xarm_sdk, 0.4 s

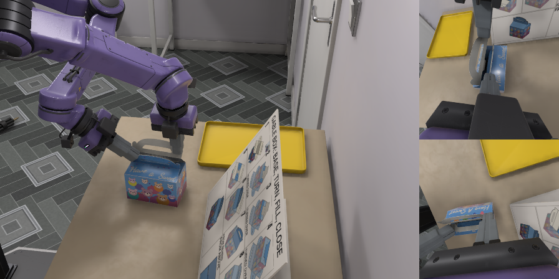R 576 -17 143, 1 21 -98, 100 -9 -1, 0. L 466 -25 116, 72 10 -68, -12 -95 -27, 0. Base. Camera 761 -916 837, -10 80 -59, 99 12 0
right.set_servo_cartesian([576.1, -16.7, 142.9, -179.6, -12.1, 84.5])
right.set_gripper_position(0)
left.set_servo_cartesian([465.5, -25.1, 116.3, -158.1, -42.7, -22.5])
left.set_gripper_position(0)
base.move(0.0, 0.0, 0.0)

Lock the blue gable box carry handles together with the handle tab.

right.set_servo_cartesian([575.7, -15.4, 142.7, -179.6, -12.1, 84.5])
right.set_gripper_position(3)
left.set_servo_cartesian([466.0, -19.6, 109.4, -171.3, -44.4, -13.4])
left.set_gripper_position(2)
base.move(-0.2, 0.0, 0.0)
